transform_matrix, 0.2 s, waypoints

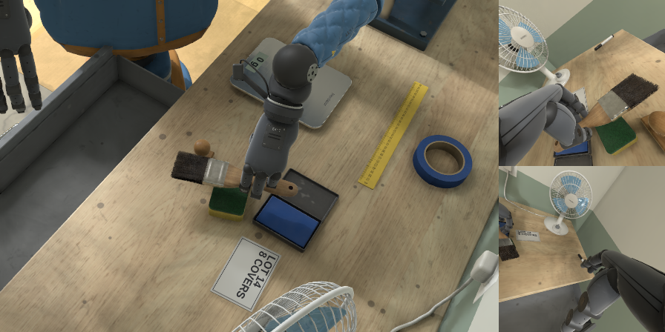R 515 -198 441, 0 0 -100, 100 0 0, 96, tips 17 -13 122, 29 106 124, 6 107 125, -18 107 121. L 637 141 238, -2 -4 -100, -90 44 0, 18, tips 17 -28 123, 25 -63 124, 6 -61 125, -14 -43 56. Camera 1189 -87 1168, -52 20 -83, 23 97 9
right matrix: 0.002 1.000 -0.001 0.515 1.000 -0.002 0.001 -0.198 0.001 -0.001 -1.000 0.441; gripper: 0.096; thumb: 0.017 -0.013 0.122; index: 0.029 0.106 0.124; middle: 0.006 0.107 0.125; ring: -0.018 0.107 0.121
left matrix: -0.441 -0.897 -0.017 0.637 -0.897 0.441 -0.041 0.141 0.044 -0.003 -0.999 0.238; gripper: 0.018; thumb: 0.017 -0.028 0.123; index: 0.025 -0.063 0.124; middle: 0.006 -0.061 0.125; ring: -0.014 -0.043 0.056

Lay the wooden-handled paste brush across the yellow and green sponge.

right matrix: 0.001 1.000 -0.001 0.514 1.000 -0.001 0.000 -0.198 0.000 -0.001 -1.000 0.441
left matrix: -0.440 -0.898 -0.017 0.636 -0.897 0.441 -0.042 0.142 0.045 -0.003 -0.999 0.224; gripper: 0.003; thumb: 0.018 -0.041 0.120; index: 0.025 -0.057 0.123; middle: 0.006 -0.054 0.122; ring: -0.013 -0.043 0.056
